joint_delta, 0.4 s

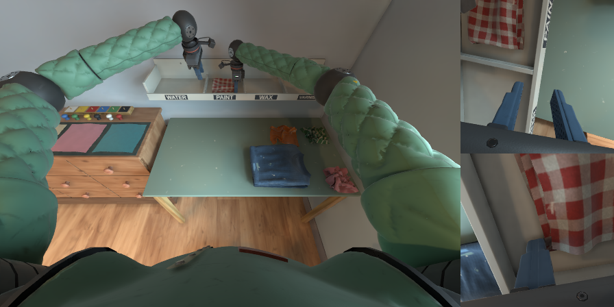R joints 83 14 -87 56 85 -89 -49, 1008 -31 1120, -3 0 -100, 100 1 -3, 0. L joints 85 38 -77 93 75 -84 -42, 914 148 1262, 30 -10 -95, -95 9 -31, 36. Torso joints 872. Base. Head 0 52. Camera 146 3 1623, 61 0 -79, 0 -100 0

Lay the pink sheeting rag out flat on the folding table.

R500506502515500497509500 L500500500500500500500500 B500500500
